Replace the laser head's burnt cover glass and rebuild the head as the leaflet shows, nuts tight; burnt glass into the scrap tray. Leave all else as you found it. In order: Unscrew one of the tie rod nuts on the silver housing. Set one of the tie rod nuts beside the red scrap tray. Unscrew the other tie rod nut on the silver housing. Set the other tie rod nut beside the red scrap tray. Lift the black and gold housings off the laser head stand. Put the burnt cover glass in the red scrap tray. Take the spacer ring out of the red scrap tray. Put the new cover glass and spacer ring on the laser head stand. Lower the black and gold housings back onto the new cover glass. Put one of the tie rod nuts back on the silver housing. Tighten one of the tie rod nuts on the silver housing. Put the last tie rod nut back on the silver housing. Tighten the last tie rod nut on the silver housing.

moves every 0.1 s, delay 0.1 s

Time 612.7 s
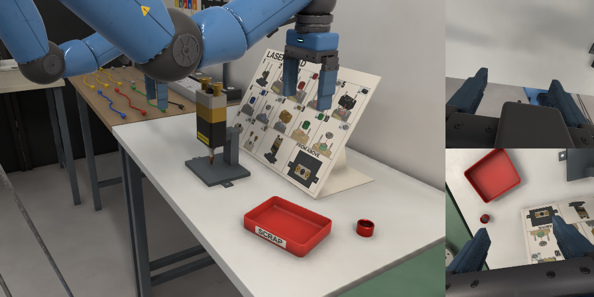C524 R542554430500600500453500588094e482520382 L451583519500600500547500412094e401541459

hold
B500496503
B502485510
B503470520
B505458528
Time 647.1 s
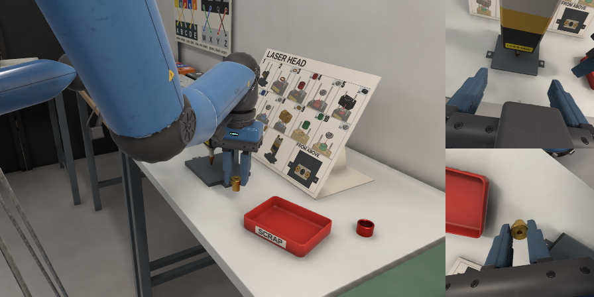C524 R508601428500600499405500532025e481537354 L470578453566565538550500414094e373539375

R500520500501501500518
R500508500
hold
hold
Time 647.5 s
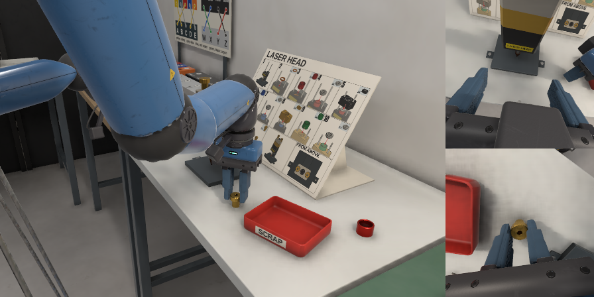C524 R508608428500600500406500534025e482537354 L470578453566565538550500414094e373539375

hold
hold
hold
hold
R500492500
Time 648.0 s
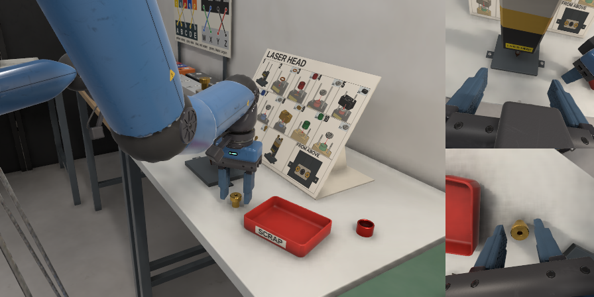C524 R508608428500600500406500534043e481537354 L470578453566565538550500414094e373539375

R500482501
R499469503500503499500
R499459505499509500506
R500455512499521500500
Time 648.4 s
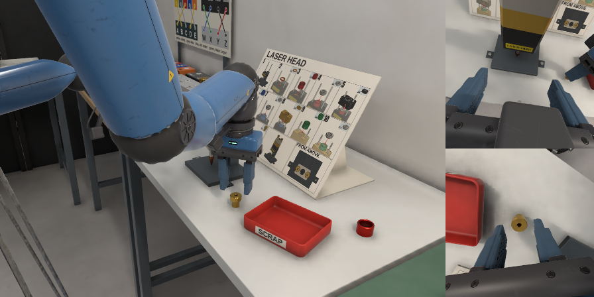C524 R508600429501600500407501536043e481537353 L470578453566565538550500414094e373539375

R501455519500534500500
R501457524500542500500
R501459526500547500506
R501459528500549500497
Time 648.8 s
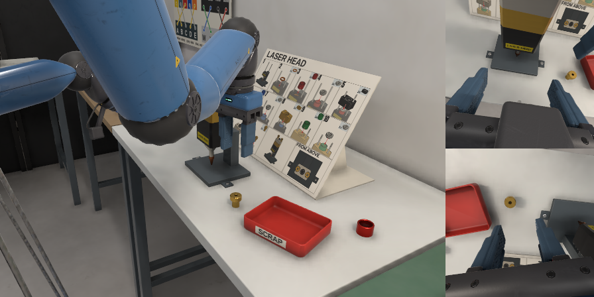C524 R508581436501600500433501574049e483533361 L470578453566565538550500414094e373539375

R500459528500549501500
R500459528500550501500
R500460527500550500507
R496464528500550500500
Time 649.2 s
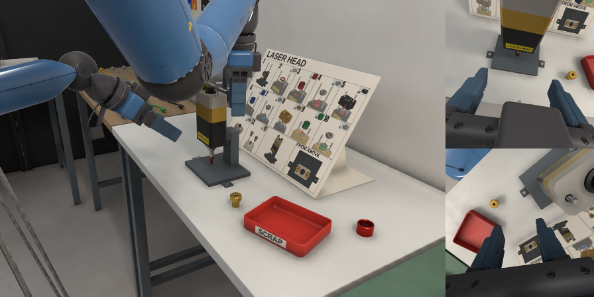C524 R509563449500600499503501600049e486523375 L470578453566565538550500414094e373539375

R490472530500550500500
R479483532500550500500
R470493533500549500500
R468497531500546499500
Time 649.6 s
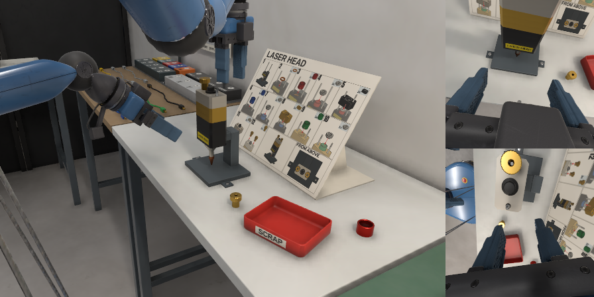C524 R504550462499600499572501569046e485510387 L470578453566565538550500414094e373539375

R471498528501541499500
R479499520501529500500
R487500512501518500500
R494500505501509500500
